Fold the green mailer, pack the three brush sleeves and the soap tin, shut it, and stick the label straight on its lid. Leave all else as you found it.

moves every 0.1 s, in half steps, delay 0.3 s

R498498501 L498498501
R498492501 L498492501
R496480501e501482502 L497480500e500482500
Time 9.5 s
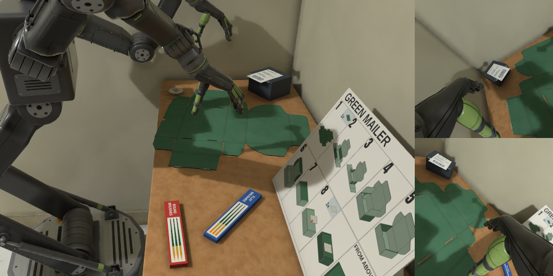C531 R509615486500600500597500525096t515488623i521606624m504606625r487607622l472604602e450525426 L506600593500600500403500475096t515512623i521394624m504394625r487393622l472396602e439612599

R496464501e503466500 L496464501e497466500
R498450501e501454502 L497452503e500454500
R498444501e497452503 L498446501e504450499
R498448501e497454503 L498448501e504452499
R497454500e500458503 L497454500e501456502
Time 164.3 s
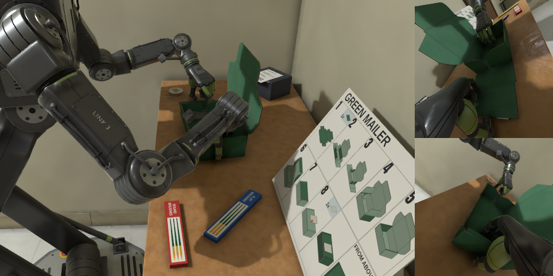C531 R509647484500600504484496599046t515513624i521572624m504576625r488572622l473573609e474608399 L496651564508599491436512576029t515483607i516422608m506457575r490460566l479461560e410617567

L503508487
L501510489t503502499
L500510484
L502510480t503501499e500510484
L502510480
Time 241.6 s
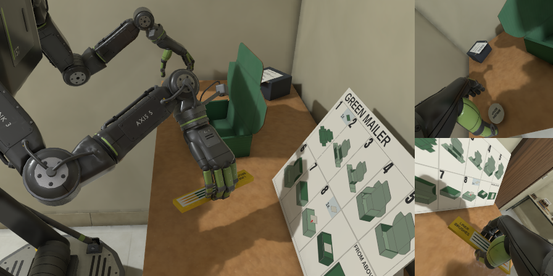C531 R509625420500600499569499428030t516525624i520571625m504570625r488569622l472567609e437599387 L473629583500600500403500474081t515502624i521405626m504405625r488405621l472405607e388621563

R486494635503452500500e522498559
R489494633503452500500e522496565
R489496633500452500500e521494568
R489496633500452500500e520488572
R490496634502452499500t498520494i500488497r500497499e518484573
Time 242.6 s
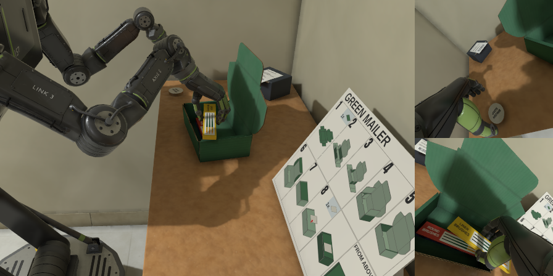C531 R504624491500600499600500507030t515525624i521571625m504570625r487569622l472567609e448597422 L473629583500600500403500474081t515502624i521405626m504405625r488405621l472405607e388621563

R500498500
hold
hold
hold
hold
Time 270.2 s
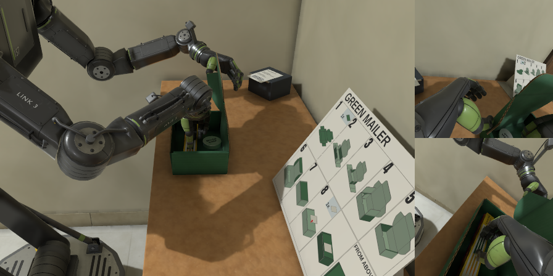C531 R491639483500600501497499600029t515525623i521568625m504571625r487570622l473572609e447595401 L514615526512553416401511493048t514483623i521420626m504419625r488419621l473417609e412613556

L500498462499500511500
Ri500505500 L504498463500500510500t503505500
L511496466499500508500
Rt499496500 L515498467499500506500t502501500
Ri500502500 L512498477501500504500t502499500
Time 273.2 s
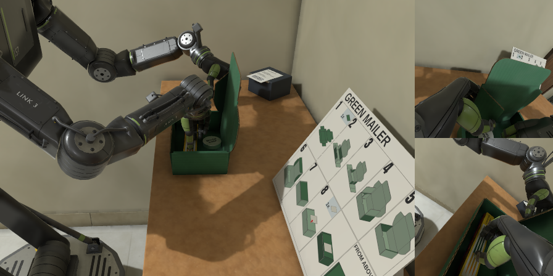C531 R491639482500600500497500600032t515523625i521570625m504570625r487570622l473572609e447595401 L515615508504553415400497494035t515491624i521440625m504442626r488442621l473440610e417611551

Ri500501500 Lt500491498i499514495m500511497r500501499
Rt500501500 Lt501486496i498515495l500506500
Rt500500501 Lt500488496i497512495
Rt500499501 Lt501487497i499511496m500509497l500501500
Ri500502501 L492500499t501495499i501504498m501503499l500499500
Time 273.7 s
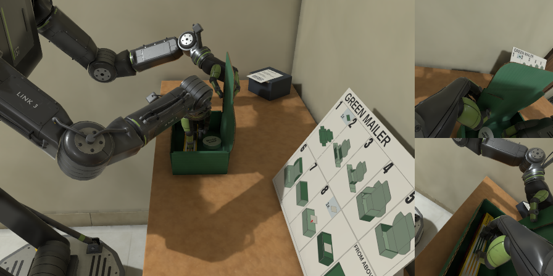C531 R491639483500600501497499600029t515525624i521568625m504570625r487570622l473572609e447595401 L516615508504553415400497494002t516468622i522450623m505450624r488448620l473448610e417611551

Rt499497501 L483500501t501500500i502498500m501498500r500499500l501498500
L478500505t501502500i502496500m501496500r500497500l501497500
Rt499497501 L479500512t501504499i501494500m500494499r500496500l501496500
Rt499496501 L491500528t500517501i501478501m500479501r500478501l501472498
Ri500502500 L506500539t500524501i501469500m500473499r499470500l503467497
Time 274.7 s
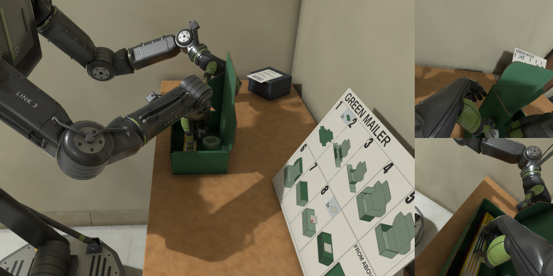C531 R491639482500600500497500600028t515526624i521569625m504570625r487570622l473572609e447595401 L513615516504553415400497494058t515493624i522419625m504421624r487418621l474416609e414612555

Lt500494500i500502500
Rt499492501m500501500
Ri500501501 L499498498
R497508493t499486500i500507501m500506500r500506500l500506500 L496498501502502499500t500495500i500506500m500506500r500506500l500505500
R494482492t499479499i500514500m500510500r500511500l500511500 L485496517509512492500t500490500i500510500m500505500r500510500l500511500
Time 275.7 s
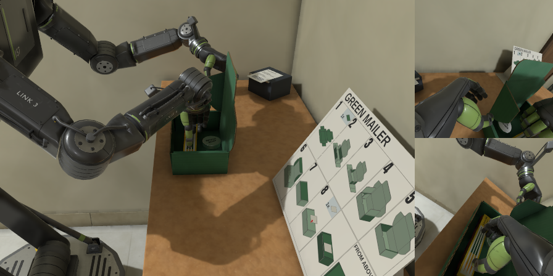C531 R490631481500600500498500600061t514505624i521584626m504579625r487580622l473582609e448593400 L510615528497561421400504507037t515478624i521427625m504425626r487427622l472427610e414608561

R517474362526550533500 L435498478535548474500t500491498i500505499m500504499
R519478368526552533500t500501500 L435498478535548474500t500503500i500498500m500501500
R525484395526552533500 L435500481535548474500
R534492421525552531500 L435500481534546475500i500497501
R542498440525552531500 L439502475534546475500
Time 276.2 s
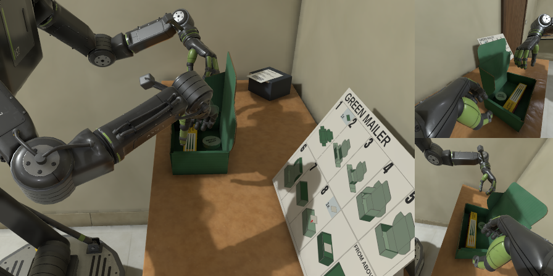C531 R492616454482596523535485592053t515513625i521581626m504580625r487581622l473583609e439589377 L493615531487586450417518552024t515472623i521433625m504431625r487429622l472427610e411605570

R544500449525552531500e480500482 L448504462534546475500
R545504453526550533500 L474510431531540478500
R550504457525552531500 L502514398526534481500
R566506477525550531500 L518518385520530484500
R587506496524548529500 L524522390517526486500
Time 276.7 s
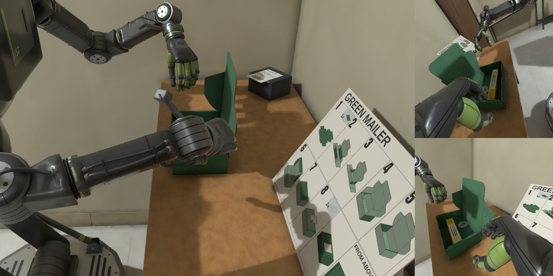C531 R502614436475579556579483559052t515513625i521581626m504580625r487581622l473583609e428589366 L478616524496599485452511587031t515477624i521430626m504430625r487429622l472427610e407605575

R600508519521544526500 L530540414512518490500
R599504536518538522500 L536558443506510492500
R571500553509524514500 L533568468502504496500
R541498560502512506500 L529568482
R516496541 L515558493
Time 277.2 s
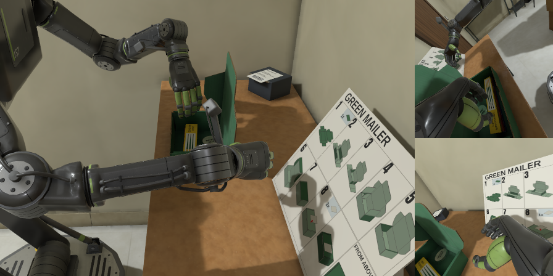C531 R526616434487556582599500516052t515513625i521581626m504580625r487581622l473583609e432592372 L485625497507600502474500597031t515477624i521430626m504430625r487429622l472427610e420605560

L503542497
R497496503 L498522501
hold
Lt500499501i500497501
Li500496501
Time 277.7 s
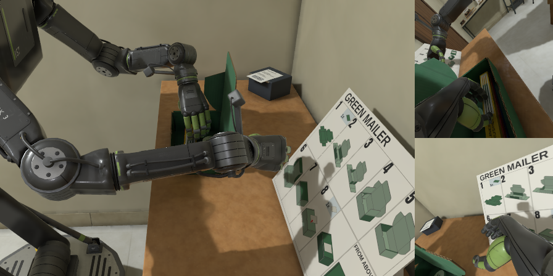C531 R534616443491553584600505508052t515513625i521581626m504580625r487581622l473583609e440592382 L491638493509600502476501597030t515477624i521432625m504430625r487429622l472427610e421607553

hold
Li500495500
R500498503
Lt499501500i500495501
hold
hold
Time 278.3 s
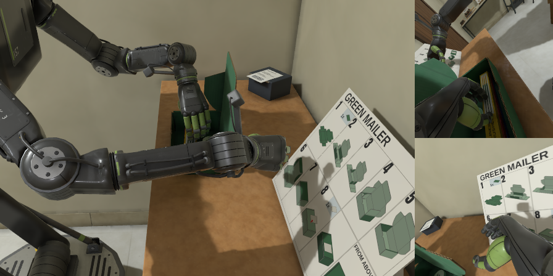C531 R534616443491553584600504508052t515513625i521581626m504580625r487581622l473583609e440592382 L491638493509600502476500597030t515476624i521432625m504430625r487429622l472427610e421607553

R494498518
R489498534e500500500
R487498544500502500500
R486494540
R474494529502500493500
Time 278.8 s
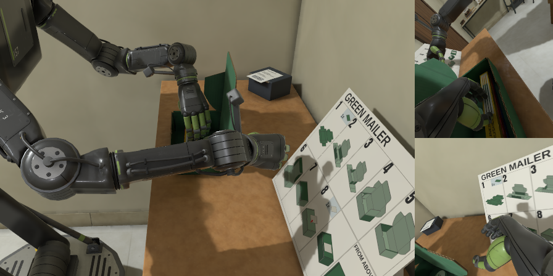C531 R533616446491553584600504508052t515513625i521581626m504580625r487581622l473583609e440592383 L491638493509600502475500597031t515476624i521430625m504430625r487429622l472427610e421607553

R463494512501500486500
R460494502500500482500
R459494500500500482500
R461496503501500486500
R461498506502498490500
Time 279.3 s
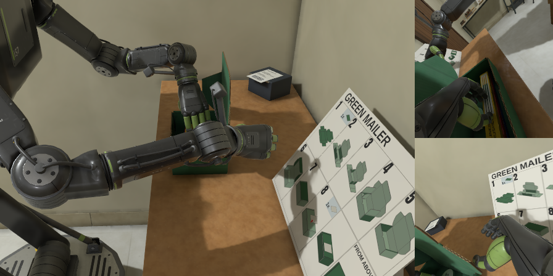C531 R527615453496553585600497507051t515514625i521581626m504580625r487581622l473583609e437594380 L491638493509600502475501597031t515476624i521430625m504430625r487429622l472427610e421607553

R466502512 Lt498501500
R471504518t501495500
R477502526499500506500
R482502532499500511500t502494500e510490500
R489500534500500513500t503494500 Li501495501
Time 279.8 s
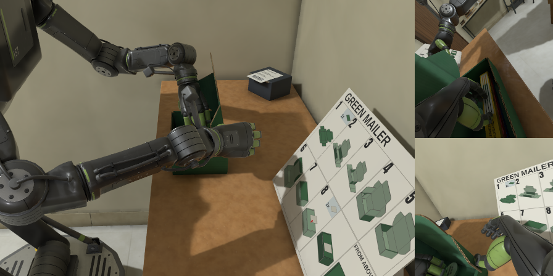C531 R518615454501553585599487507049t514517624i521581626m504580625r487581622l473583609e428597373 L491638493509600502475501597031t515477624i521431625m504430625r487429622l472427610e421607553

R493498536499500511500t503494500 Li501495502
R499498537500500510500t504494500
R503496536499500508500
R507498533499500508500 Lt500499500
R510498531499500506500t503500500 Lt501499500i500494501
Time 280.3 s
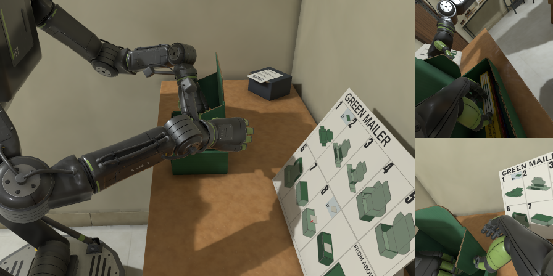C531 R515615461496553585600496507053t514512624i521581626m504580625r487581622l473583609e430596374 L491638493509600501475501597031t514477624i521431625m504430625r487429622l472427610e421607553

R505498519
Rt503502501 Lt501500500
R500498503t502502501 Li500494501
Rt502503501 Lt502500500
R500498503t501503500
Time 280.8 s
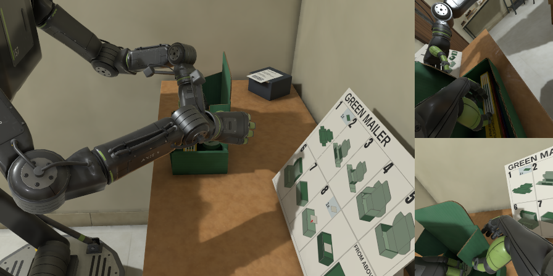C531 R516615468493553585600501508056t516509624i521581626m504580625r487581622l473583609e435596379 L491638493509600501476502597031t514476624i521431626m504430625r487429622l472427610e421608553

Rt501503500 Li500493500
Rt501503500
Rt500503500
R495498504t500501500i500495500m500495500r500495500l500495500 Li500494501
R484498508t499500500 Lt501497500i500499501
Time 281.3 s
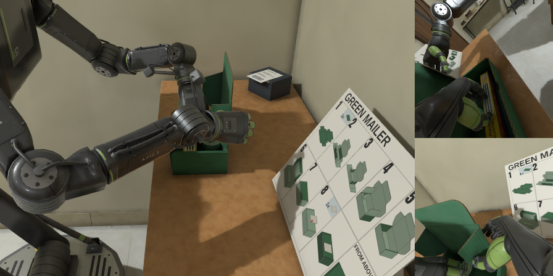C531 R516615468493553585600501508054t516512625i521581626m504580625r487581622l473583609e435596379 L491638493509600501476502597031t515476624i521430625m504430625r487429622l472427610e421608553

R476500512i500495500m500495500r500495500l500495500 Lt501492499i500503500m500502500
R489498514t500499500i500494500m500495500r500494500l500495500 Lt501486497i500506499m500503499
R504498515i500494500m500495500r500494500l500495500 Li500506499m500504499
R511498514i500494500m500495500r500494500l500495500 Lt501496499i500504500m500501500
R512500511i500494500m500495500r500494500l500495500 Lt499512503i500497502m500497501
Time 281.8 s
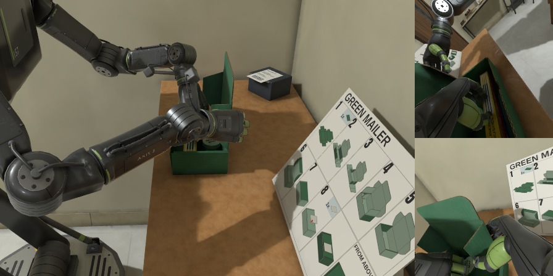C531 R513615469493553584600501508048t515513625i521575626m504575625r487576622l473578609e434596378 L491638493509600501476501597026t515472624i521430625m504431625r487429622l472427610e421607553

R509498508i500494500m500495500r500494500l500495500
R507498505i500494500m500495500r500494500l500495500 Li500496502
Ri500494500m500495500r500494500l500495500 Lt500507501i500496501
Ri500494500m500495500r500494500l500495500 Lt500507501i500496501
Ri500494500m500495500r500494500l500495500 Li500495500
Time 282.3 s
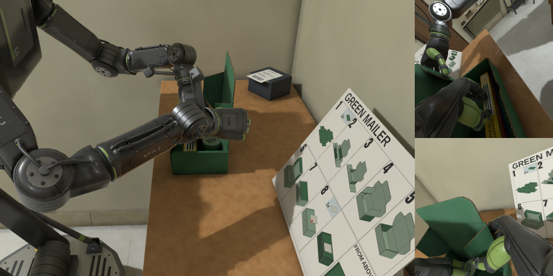C531 R516615472493553585600501508040t515511624i521566626m504567625r487566622l473569609e436597381 L491638493509600501476502597025t515471624i521432625m504430625r487429622l472427610e421608553

Ri500493500m500495500r500494500l500495500 Lt501507501i500495501
Ri500493500m500495500r500494500l500495500
Ri500498499m500495500r500494499l500495500 Lt501507501i500495501
Rm500495500r500498499l500495500 Lt501507501
Rm500495500l500495500 Lt501507501i500494501
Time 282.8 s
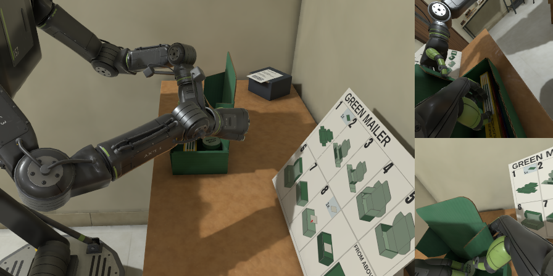C531 R517615472493553585600501508033t515510625i521557626m504559625r487557622l472562609e436597382 L491638493509600501476501597028t515474624i521431625m504430625r487429622l472427610e421608553

Rt500515500i500511500m500507500r500512500l499503501
R492498499t501506500i500524500m500528499r501529499l499523501 Lt501507501
R486498496t500505500i500522500m500532499r501525499
R485498491t500500499m500521498r501513499
R483498488t500500499m500504499r500503500l502509498 Li501494501
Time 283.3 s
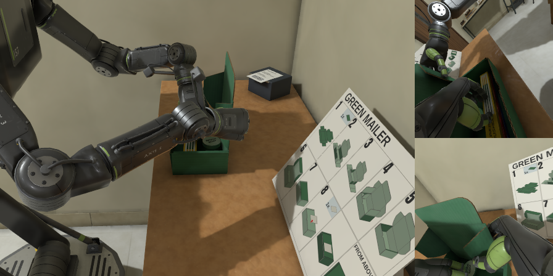C531 R516615472493553585600501508031t515514625i521561626m504559626r487561622l472558610e436597382 L491638493509600501476501597030t515476624i521431625m504430625r487429622l472427610e421607553

R495500478t501499499m500496500
R513500469t501498500
R515498467 Li500494501
R506498469t500499500
R505498465
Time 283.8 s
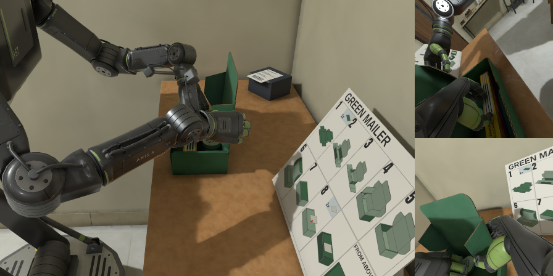C531 R514615467493553584600501508051t515515624i521580625m504582625r488581621l473582609e433596378 L491638493509600502476501597032t516477624i521431625m504430625r487429622l472427610e421607553

R508498462 Lt500504500i500493501
R507498474
R502498490
Lt499503501i500493502
Rt500500501
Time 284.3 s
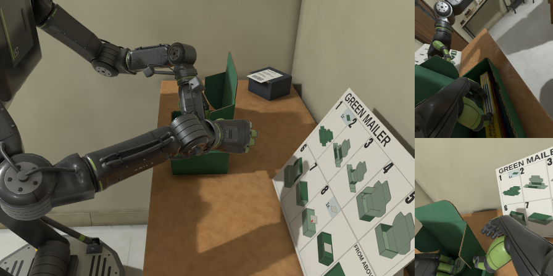C531 R517615457493553585600501507052t515514624i521580625m504581625r488581621l473583609e431595374 L491638493509600502476501597032t515477624i521431625m504430625r487429622l472427610e421607553

hold
R499498506500500503500t500509500i500490500m500491500r500491500l500494500
R500498513499500514500t500507500i500497500m500499500r500494500 Lt500502501
R499498521498502517500t501519497i500491499m500496500r500494500l500494500
R497498525t503531491i499485496m500492498r500495500l500494500
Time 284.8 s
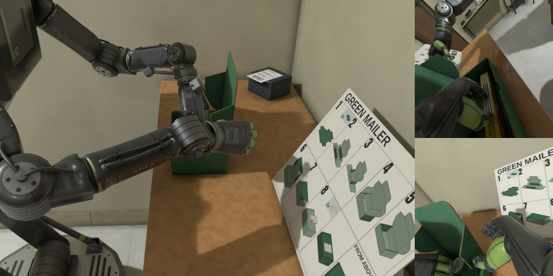C531 R517615457493553585600501508051t515514625i521580625m504581625r488581621l473583609e431594374 L491638493509600501476501597032t515478625i521431626m504430625r487429622l472427610e421607553

R496498527500500503500t504534488i499481495m500488497r500496500 Lt499502500i501493501
R495498525t503524490i500484496m500488497e509496508
R496498527t499478507i501509503m500501502 Lt499502500
R494498533t499467510i501513504 Lt499501500
R492498538t499462510 Lt499499500
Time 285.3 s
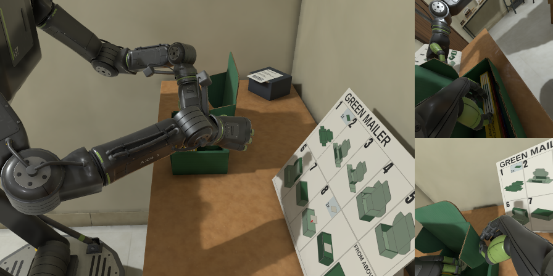C531 R516615461489553584599510507005t516545618i520561622m504569623r488571622l473573609e434594376 L491638493509600502475501597032t515477625i521430626m504430625r487429622l472427610e421607553

R490500539500498497500t502467506i500503501 Lt499496499
R494500531t503479502 Lt500495499i501493500
R497500513 Lt500495499
R500498503t502499500 Lt500496499
Rt502504500 Lt500496500
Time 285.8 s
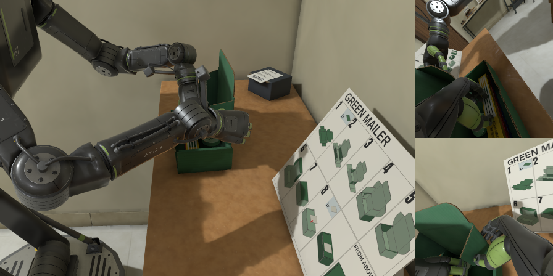C531 R516615469489553584599509507044t514512626i521571626m504570625r488571622l473573609e436594379 L491638494509600502475501597035t514480625i521429626m504430625r487429622l472427610e421607553

Rt501508499 Lt501495500
Rt501511499 Li500496501
Rt500502499i500499500
R499500498t501510498i499486497m500491498r500488500l500488500
Rt501516497i499483496m500489498 Lt502495499i500498501
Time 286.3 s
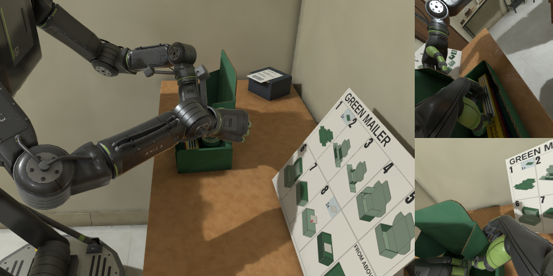C531 R516615470489553584599509507044t516511625i521570626m504570625r488571622l473573609e437594380 L491638494509600502475500597034t514478624i521428625m504430625r487429622l472427610e421607553

Rt501513498i500487497 Lt502494499
R500498500t501509499i500493498r500497499 Li501499502
Rt501507499i500491499m500492499r500497499l500494500
Rt500501500l500493500 Lt501499500
Rt501512501 Lt500503501
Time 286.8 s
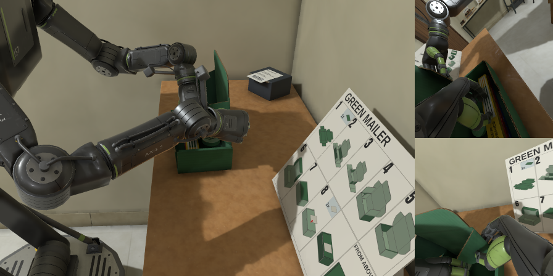C531 R516615470489553584599509507022t515524623i521558624m504562624r488560622l472561609e437594380 L491638493509600501475501597030t515475624i521429625m504430625r487429622l472427610e421607553

Rt502517499
Rt501517499 Lt499503501i500495501
Rt502523495
Rt503526492 Lt499503500
Rt504526491m500495498 Li501494500
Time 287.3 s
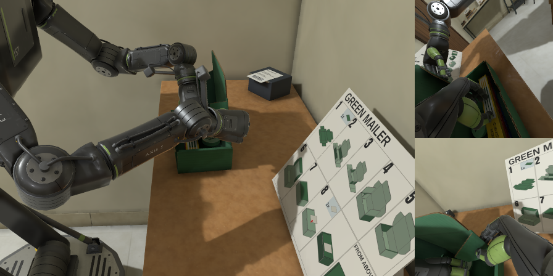C531 R516615470489553584599509507011t515530625i521555625m504559625r488558621l472554609e437594380 L491638493510600501475502597028t516474624i521431626m504430625r487429622l472427610e421607553

Rt503519493i499493498m500493498 Lt500504500
hold
hold
Lt500504501
hold
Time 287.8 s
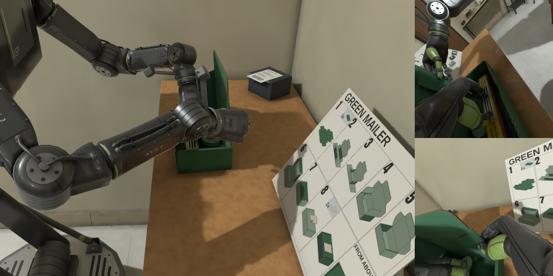C531 R516615470490553584599508507001t516542623i521556625m504560626r487559621l472554609e437594380 L491638493509600501475501597030t515475624i521430625m504430625r487429622l472427610e421607553

hold
Rt502511496i500495498m500495498 Lt500505501
Rt500503499i500498500m500498500 Li500495502
Rt500499500i500501500m500501500r500501500l500501500
Rt500497500i500503500m500503500r500504500l500504500 Lt500505501
Rt501495499i500505499m500505499r500506500l500506500
Rt501480500i500517499m501513499r500515500l500518500
Rt502470499i500526498m501520498r500520500l499521501 Li501494501
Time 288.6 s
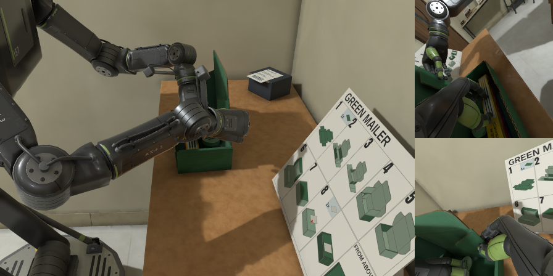C531 R516615469490553584599508507005t514539624i521558626m503561627r487559621l472554609e437594380 L491638493509600501475501597032t515477624i521431626m504430625r487429622l472427610e421607553

Rt501469499m501518499r500515500
Rt501477498i500508500m500508500l501512500
Ri500498501m500500501 Lt500502500
Rt500504500m500497500l501504499 Li501494500
Rt499511502m500498500
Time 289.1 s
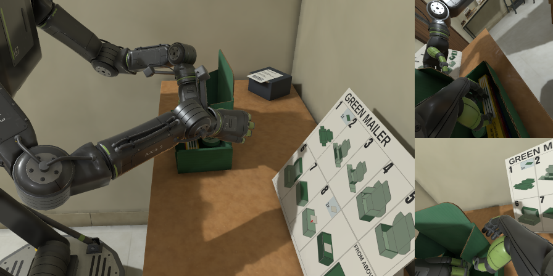C531 R516615470489553584599509507061t516508623i521584624m504583625r487580621l471578610e437594380 L491638493509600501475501597032t515477625i521431626m504430625r487429622l472427610e421607553

Rt499513502 Lt500501500
Rt500510501
Rt500508500
Lt500501501i500496501
R500498500500498497500
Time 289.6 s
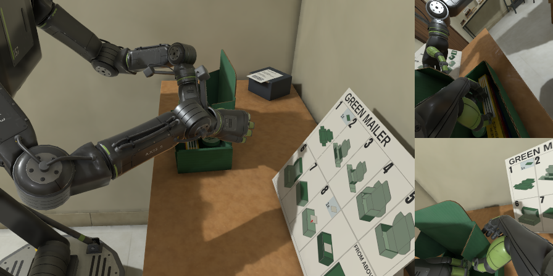C531 R516615470489553584599509507055t515511624i521580625m504581625r487580621l473583609e437594380 L491638493509600502475501597033t515477624i521429625m504430625r487429622l472427610e421607553

R509500498500488487500
R513502494502482480500t501501500
R511500486503488487500t500500501 Li500497501
R505498475502496499500t500499501 Lt500501500
R508496465t500498500 Li500498501
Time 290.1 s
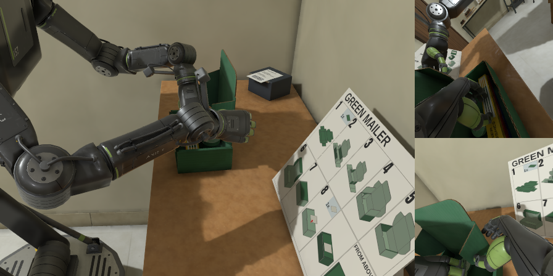C531 R517615469488553584599505511049t515516624i521580625m504580625r487580621l473583609e437595381 L491638493509600502475500597032t515477625i521429625m504430625r487429622l472427610e421607553

R513498461498500501500t500498500
R507500477
Rt500499500
R498498501 Lt501499500
Li501497501
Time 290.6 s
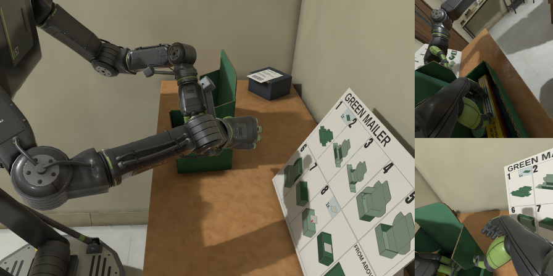C531 R520615461486553584599500517051t515514625i521580625m504580625r487580621l473583609e436595380 L491638493509600502475501597033t515478625i521430625m504430625r487429622l472427610e421607553

hold
Rt500501500i500499500m500499500r500499500l500498500 Lt501499500
R501484492t500504500i500498500r500498500 L494508505
R503460475t501514498i500493499m500496499l500498500 L494496505t501498500i500498501
R503434466492502494500t501506499i500497500m500498500 L492488512501494502500
R497416471479506486500t500497500i500500501e508442460 L492484522500488500500t500499500
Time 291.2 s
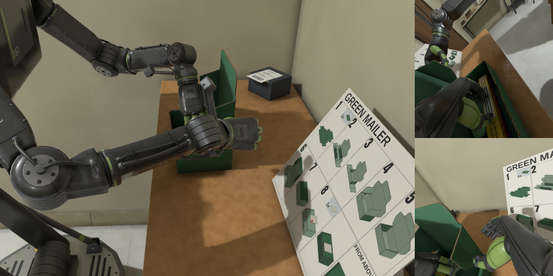C531 R520615461486553584599500517051t515514625i521580625m504580625r487580621l473582609e436595380 L491638493509600501475501597032t515477624i521430626m504430625r487429622l472427610e421607553

R491416489464508478500i500502501 L493490529500484500500t499500500i500502499
R486432511454510473500 L494500531500484500500
R485444525449512469500t500498500 L496510524500488500500i500502499
R486448527448512468500 L499518511
R487448526448512468500 L498516504
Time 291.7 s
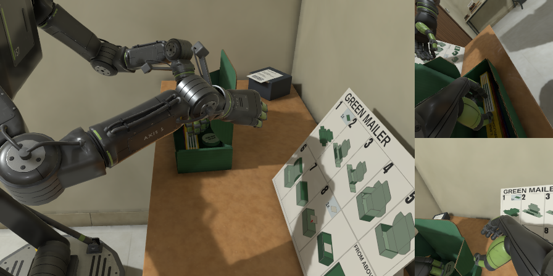C531 R520597454497570572599491513046t515517624i521578626m504578625r487579621l472580609e437583371 L490637498508600503467500594031t515476624i521429626m504430625r487429622l472427610e419608556

R487448526448512468500 L497512503
R487450534449512469500 L497514503
R484454549450512471500
R483466568463510476500
R484482585480504488500
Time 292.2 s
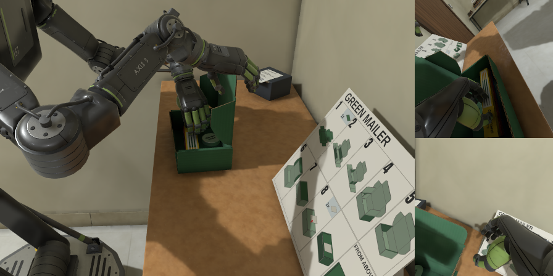C531 R518586459525591534595470511047t515516624i521577626m504578625r487579621l472580609e446574376 L490638500508600503463501593031t515476624i521431625m504430625r487429622l472427610e416609557

R487500585e532490580 Lt501500500
R494514575 Li499499501
R505526550500500500500
R512538524
R512530506
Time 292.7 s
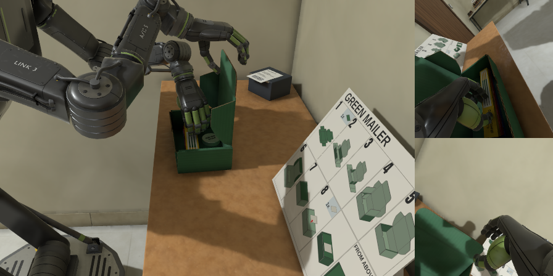C531 R515579478541591507589458515047t515516624i521577626m504578625r487579621l472580609e457569397 L490638500508600503463501593031t515476624i521431625m504430625r487429622l472427610e417609557

R504514499
Li500498500
hold
Rt500501500i500498500m500499500r500499500l500498500 Li500497500
Rt500505500i500494500m500495500r500495500l500494500 Li500497501
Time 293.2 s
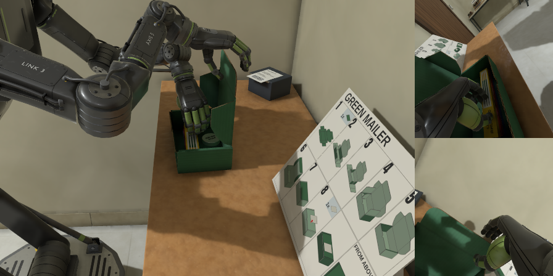C531 R517586483541591507589458515047t515516624i521577626m504578625r487579621l472580609e458572403 L490638499508600502463501593031t514477624i521431625m504430625r487429622l472427610e416609557

hold
Rt500505500i500494500m500495500r500495500l500494500
Rt500504500i500494500m500495500r500495500l500494500
Rt500504500i500494500m500495500l500495500
Rt500504500i500494500m500495500r500496500l500495500 Lt502500501
Rt500504500i500494500m500495500r500496500l500495500
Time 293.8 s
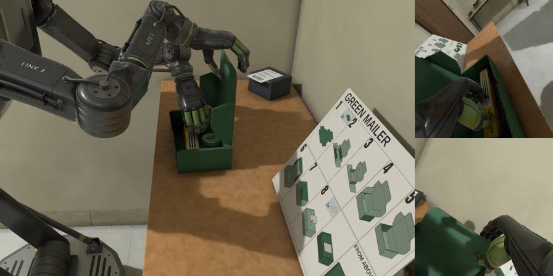C531 R517586483541591507589458515036t515521624i521570626m504572625r487573621l472573609e458572403 L490638500508600502463501593031t515476624i521431625m504430625r487429622l472427610e417609557

Rt500504500i500494500m500495500r500496500l500495500
Rt500504500i500493500m500495500r500496500l500495500
Rt500505500i500493500m500495500r500496500l500495500 Lt502501500
Rt500505500i500493500m500495500r500496500l500495500
Rt500505500i500493499m500495500r500496500l500495500
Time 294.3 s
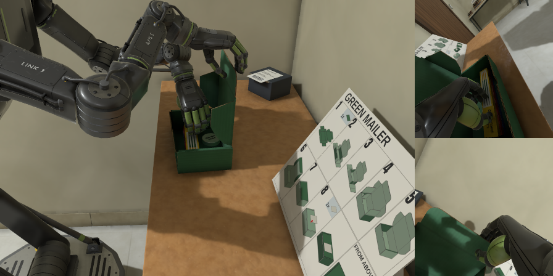C531 R517586483541591507589458515021t515526624i521561626m504564625r487566621l472565609e458572403 L490638500508600503463501593030t515476625i521430626m504430625r487429622l472427610e417609557

Rt500505500m500495500r500496500l500495500 Lt502501500
Rt500505500m500495500r500496500l500495500 Li500497501
Rt500505500m500495500r500496500l501495500 Lt502501500
Rt499500500m500495500r500496500
Rt500506498i500497499m500499499r500490500l501496500 Li500496500
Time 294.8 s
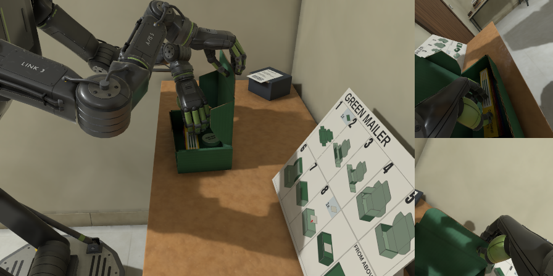C531 R517586483541591507589458515007t515533624i521552625m504557625r487561621l472558609e458572403 L490638500508600502463501593031t515476624i521431625m504430625r487429622l472427610e417609557

Rt501513495i500493497m500499498l500499500
Rt501515495i500493497
Rt501516494i499492497m500498499l501498499 Li500496501
Rt502518493i499491496m500498499r501496498
R487502497501500486500t502519493r501495498
